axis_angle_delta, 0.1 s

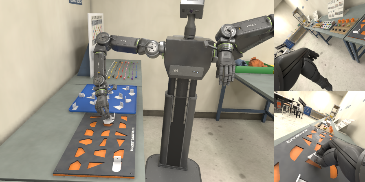R 400 -394 53, 12 35 -93, 99 7 15, 0, tips 13 34 104, 20 45 105, 5 44 105, -8 35 48, -18 34 43. L 459 116 324, 0 0 -100, -100 0 0, 81, tips 13 10 103, 18 -89 104, 3 -90 105, -11 -90 102, -24 -88 86. Base. Camera 1340 -87 571, -92 -15 -35, -18 98 4

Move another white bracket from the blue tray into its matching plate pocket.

right position: -0.1 0.0 -0.5; rotation: -0.21 -0.34 0.92 5.4; thumb: 0.1 1.2 -0.5; index: -0.1 -0.6 -0.2; middle: 0.0 -0.6 -0.3; ring: 0.0 0.0 0.0; little: 0.0 0.0 0.0
left position: 0.0 0.0 0.0; rotation: -0.57 -0.82 0.03 0.1
base: 0.0 0.0 0.0
